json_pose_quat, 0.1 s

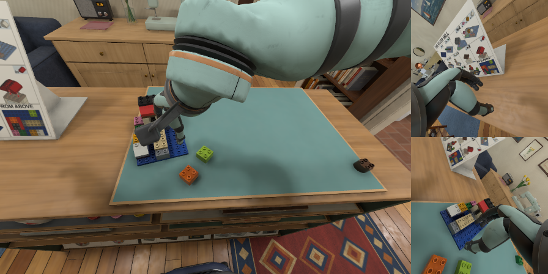R 466 16 109, 0 0 -100, 87 49 0, 47, tips 13 9 105, 18 69 105, 3 69 105. L 437 322 151, 0 0 -100, -77 -64 0, 44, tips 12 -11 104, 18 -67 105, 3 -67 105. Base. Head -9 32. Camera 252 -12 343, 62 -13 -77, -14 -99 5
{"right": {"position": [0.466, 0.016, 0.109], "rotation": [0.000, -0.504, -0.864, -0.002], "gripper": 0.047, "thumb": [0.013, 0.009, 0.105], "index": [0.018, 0.069, 0.105], "middle": [0.003, 0.069, 0.105]}, "left": {"position": [0.437, 0.322, 0.151], "rotation": [0.002, 0.905, -0.425, 0.001], "gripper": 0.044, "thumb": [0.012, -0.011, 0.104], "index": [0.018, -0.067, 0.105], "middle": [0.003, -0.067, 0.105]}, "base": [0.000, 0.000, 0.000], "head": [-0.149, 0.551]}

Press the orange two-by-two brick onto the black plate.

{"right": {"position": [0.434, 0.001, 0.088], "rotation": [0.004, -0.447, -0.895, 0.001]}, "left": {"rotation": [0.001, 0.905, -0.425, 0.000], "index": [0.018, -0.068, 0.105]}}
